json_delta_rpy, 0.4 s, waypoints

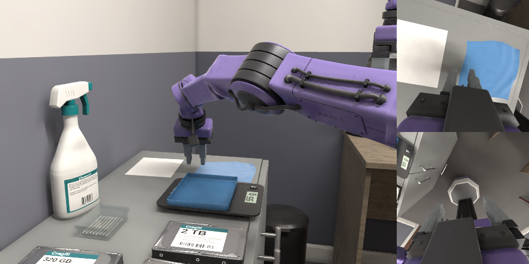R 357 -40 257, 0 0 -100, 0 -100 0, 94. L 742 205 41, 32 -28 -91, -65 -76 0, 28. Camera -69 699 337, 83 -51 -23, -53 -85 0

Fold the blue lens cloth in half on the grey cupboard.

{"right": {"position": {"x": -0.4, "y": -0.1, "z": 0.1}}, "left": {"position": {"x": -0.5, "y": 0.0, "z": -23.8}, "rotation": {"roll": 0.2, "pitch": 0.1, "yaw": -0.1}}}
